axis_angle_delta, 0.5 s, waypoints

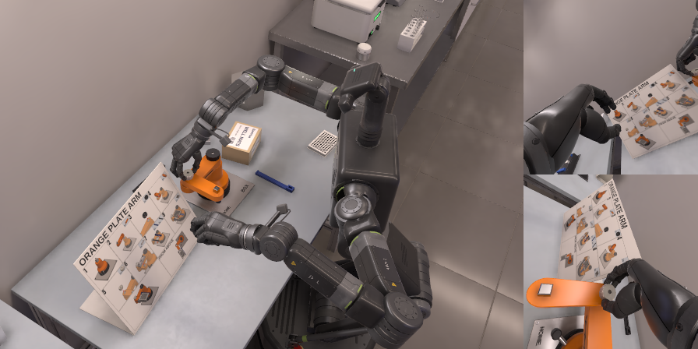R 536 24 210, 0 0 -100, 75 66 0, 26, tips 13 25 124, 25 65 126, 6 67 125, -10 40 59, -21 40 54. L 400 370 372, 51 -14 -85, -82 22 -53, 30, tips 15 -24 124, 24 -69 126, 6 -69 125, -10 -40 66, -22 -40 59. Base. Camera 222 1128 1423, 5 -69 -73, -99 -14 7

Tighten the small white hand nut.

right position: 0.0 0.0 0.1; rotation: 0.00 0.00 -1.00 62.8; gripper: 1.1; thumb: 0.6 2.7 -0.9; index: -0.3 -1.5 -0.5; middle: -0.1 -1.3 -0.5; ring: 0.0 0.1 -0.2; little: 0.0 0.2 -0.2
left position: 0.0 0.0 0.0; rotation: 0.16 -0.98 -0.09 0.1; thumb: 0.0 0.0 0.1; index: 0.1 0.0 0.0; middle: 0.0 0.0 0.0; ring: 0.0 0.0 0.0; little: 0.0 0.0 0.0
base: 0.0 0.0 0.0
